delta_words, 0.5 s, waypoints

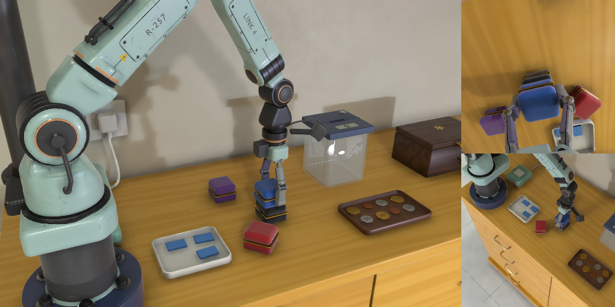R 74 438 743, 0 100 0, 39 0 -92, 51. Camera 497, -1 43 90, 100 1 0

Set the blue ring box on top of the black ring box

R right 0 open 29
